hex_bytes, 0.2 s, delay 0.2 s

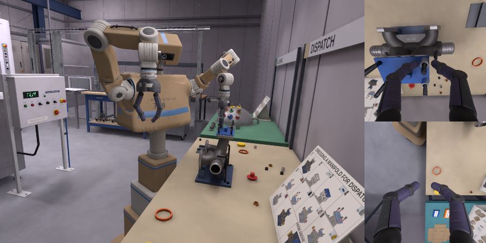R -121 171 806, 0 100 0, 96 0 -29, 24, tips 0 -20 145, 0 20 146. L 217 260 1135, -1 100 0, 26 0 96, 26, tips 0 21 146, 0 -21 147. Base. Camera 523, 1 22 98, 100 -4 0

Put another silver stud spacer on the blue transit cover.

800800800800800800CF68008008008008008007FA8217DB800800800CB3800800800800800800800800800
